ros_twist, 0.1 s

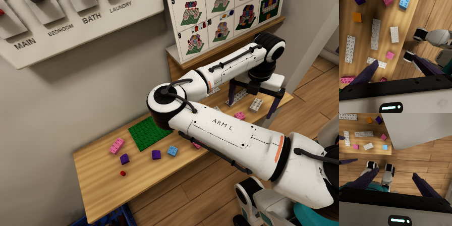R 299 -197 282, 0 0 -100, 0 -100 0, 128. L 344 100 93, -4 -5 -100, -85 -53 6, 128. Base. Camera 81 463 652, 56 -13 -82, -39 -91 -13

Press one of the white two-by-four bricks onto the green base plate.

right_twist: {linear: {x: 0.000, y: 0.000, z: 0.000}, angular: {x: 0.00, y: 0.00, z: 0.00}}
right_gripper: {position: 0.128}
left_twist: {linear: {x: 0.005, y: 0.001, z: -0.006}, angular: {x: 0.15, y: -0.12, z: -0.16}}
left_gripper: {position: 0.128}
cmd_vel: {linear: {x: 0.000, y: 0.000}, angular: {z: 0.00}}
